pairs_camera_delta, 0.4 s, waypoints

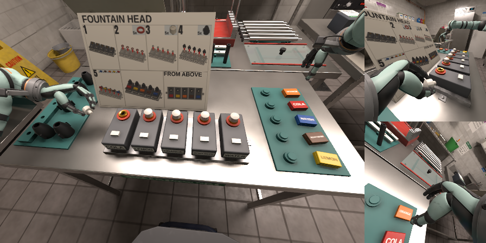R 423 -173 470, 3 59 81, 35 -76 55, 59, tips 13 3 105, 18 75 105, 4 75 105. L -293 -39 428, 63 73 27, -66 68 -31, 19, tips 13 -22 104, 17 -53 105, 3 -53 105. Base. Head 5 37. Camera 404, -3 -59 -81

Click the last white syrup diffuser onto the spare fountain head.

R: position x=+0 y=+0 z=+0 grip=+1 thumb thumb_x=+0 thumb_y=+0 thumb_z=+0 index index_x=+0 index_y=+0 index_z=+0 middle middle_x=+0 middle_y=+0 middle_z=+0 | L: position x=+1 y=-1 z=-2 rotation rx=+0.0 ry=+0.1 rz=+0.0 grip=-15 thumb thumb_x=+1 thumb_y=-10 thumb_z=-3 index index_x=+0 index_y=+8 index_z=-2 middle middle_x=+1 middle_y=+4 middle_z=-2 | base forward=+0 left=+0 turn_left=+0.0
